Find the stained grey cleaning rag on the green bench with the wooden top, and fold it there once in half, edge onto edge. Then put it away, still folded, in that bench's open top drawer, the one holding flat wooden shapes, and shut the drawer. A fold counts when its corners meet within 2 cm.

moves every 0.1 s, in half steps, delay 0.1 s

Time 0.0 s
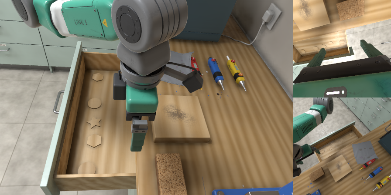C547 R504591315500600500507500400110e445559372

hold
B505500500
B517500500
B530500500
B534500500
B524500500
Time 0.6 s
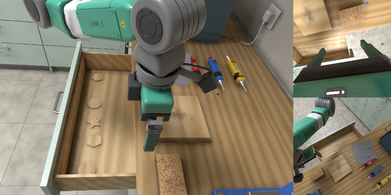C547 R513591315500600500507500400110e452559373

hold
hold
hold
hold
hold
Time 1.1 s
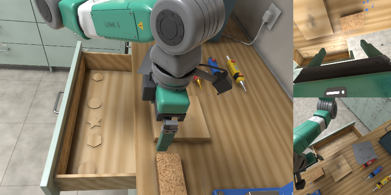C547 R517591316500600500507500400110e458559373

hold
R500506523500502500500
R501512549500504500500
R500518579500506500500
R502522593500508500500
R502524601500510500500
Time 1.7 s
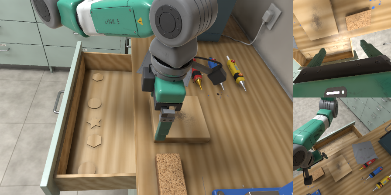C547 R517593325500600500504500400110e454561378

R502524603500510500500
R501524599502508499500
R500526601502508499500
R500526601502510499500
R502524601502510499500
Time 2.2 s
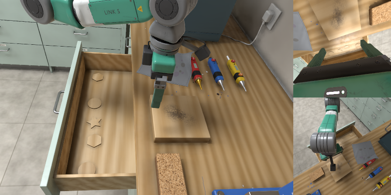C547 R517600352500600499496499400110e443565389

R502522601500508500500
R502524601500508500500
R500526603502508499500
R500524601502510499500
R500524601502510499500
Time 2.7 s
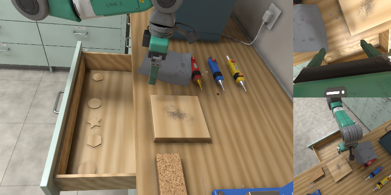C547 R518606379500600499487499401110e435566394

R501524599502508499500
R502524601501508502500
R502522601500508500500
R501522599502508499500
R499522589502508499500
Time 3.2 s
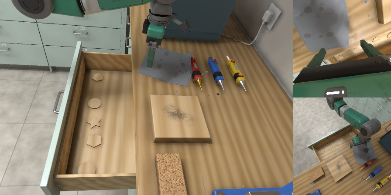C547 R518613405500600499479499402110e433566396

R502516570502506499500
R502510547502504499500
R502504522
R500502506
R499500498500500500500
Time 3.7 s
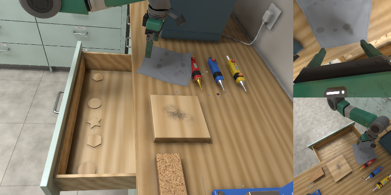C547 R519616421500600500474500403110e436566397

hold
R502504499
R506526498500502500500
R507548496
R507552496500502500500
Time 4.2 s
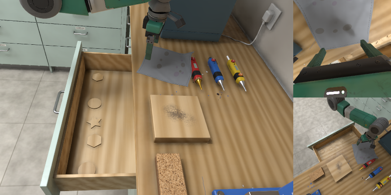C547 R519619421500600500474500404110e436566397

R504540499
R502532499
R500530500
R500520500
hold
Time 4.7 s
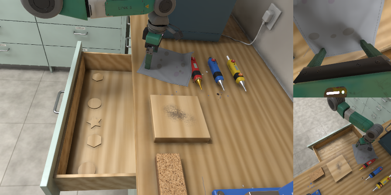C547 R520629421500600500473500404110e437566397

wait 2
R488506485500490500500
R476506471500480500500
R469506463500472500500
R469506463500466500500
R469506463500464500500
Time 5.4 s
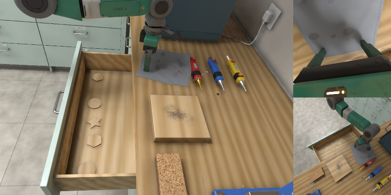C547 R517629417500600500482500402110e432566397

R472506466500466500500
R482506478501478502500
hold
R495506497
R495506497500500500500
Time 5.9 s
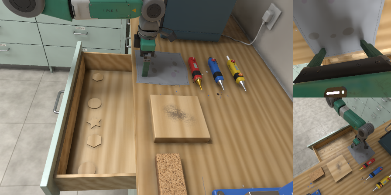C547 R512629410500600500507500400110e427566397

hold
R497502497500500500497
R496486486501504502500
R496470476501508502490
R499472471502518499487
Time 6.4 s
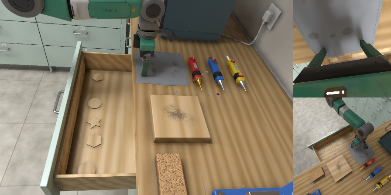C547 R512628409500600500506500400107e426566397

R497488472502530499483
R496498468502536499500
R494502469502536499486
R494502469502536499500
R496502468502536499487
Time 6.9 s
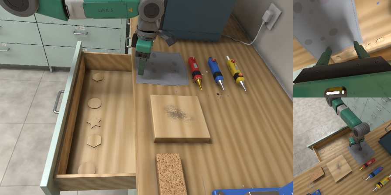C547 R511625402501600502484502401071e424566397

R496502468502536499500
R493502467502536499486
R494502469502536499500
R496502468502536499491
R497506472502532499500
